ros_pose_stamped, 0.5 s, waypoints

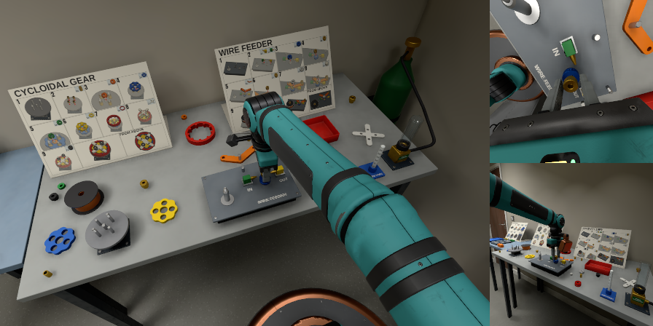R 504 56 87, -1 0 -100, 100 -7 -1, 32. Camera 16 186 734, 64 -10 -76, -22 -97 -6
pose: {position: {x: 0.5042, y: 0.0556, z: 0.0868}, orientation: {x: -0.730, y: -0.683, z: 0.002, w: 0.002}}
gripper: {position: 0.0317}

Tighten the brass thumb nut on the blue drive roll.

pose: {position: {x: 0.5038, y: 0.0553, z: 0.0868}, orientation: {x: -0.204, y: -0.979, z: 0.002, w: 0.000}}
